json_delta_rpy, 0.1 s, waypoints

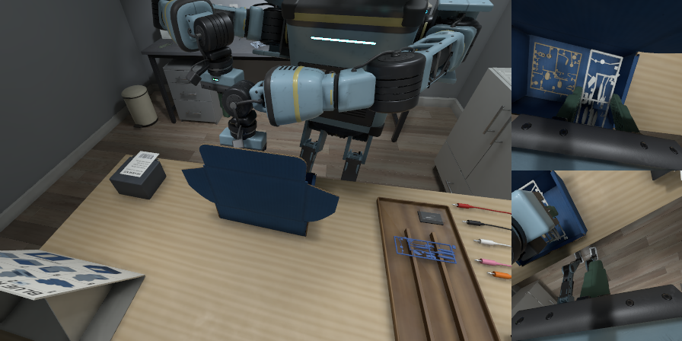R 378 -238 232, 0 0 -100, 0 -100 0, 0. L 478 -132 122, 15 3 -99, 20 -98 0, 48. Base. Camera 877 153 602, -61 -38 -70, -48 88 -7

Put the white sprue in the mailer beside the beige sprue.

{"right": {"position": {"x": -0.1, "y": -0.5, "z": -0.1}, "rotation": {"roll": 0.1, "pitch": -0.3, "yaw": -0.2}}, "left": {"position": {"x": -0.6, "y": 1.0, "z": -41.2}, "rotation": {"roll": 0.1, "pitch": 0.1, "yaw": -0.2}, "grip": 0.41}, "base": {"forward": 0.0, "left": -0.5, "turn_left": 0.0}}
